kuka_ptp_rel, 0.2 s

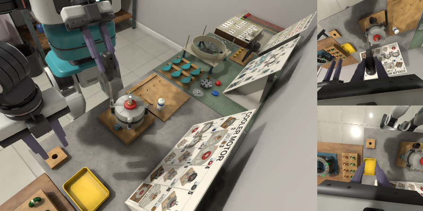R joints 103 47 -96 84 98 -94 30, 521 -287 200, 0 0 -100, -13 99 0, 39. L joints 144 -3 -108 110 100 -67 108, 408 -63 296, 61 1 -79, 0 100 0, 33. Torso joints 369. Base. Camera 815 -254 654, -43 48 -76, 62 77 13

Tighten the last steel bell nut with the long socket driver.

L: PTP_REL {A1 -0.10, A2 -0.08, A3 -0.11, A4 0.11, A5 -0.19, A6 0.11, A7 0.21}
L: GRIP(0.0)
